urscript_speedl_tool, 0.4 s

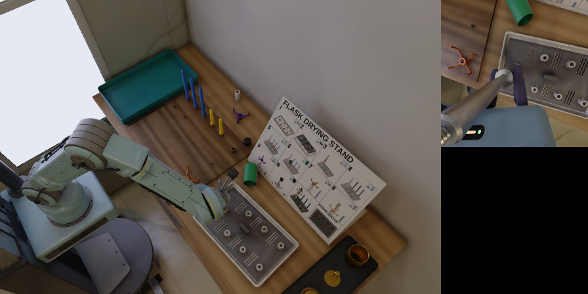R -34 1001 454, 24 81 53, 91 0 -40, 25. Base. Camera 1145, -4 84 54, 100 5 0

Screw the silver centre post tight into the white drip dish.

speedl(in_tool([-0.003, -0.001, -0.002, -0.30, -0.01, 0.41]), a=5)
rq_move(255)
set_base([0.000, 0.000, 0.000])
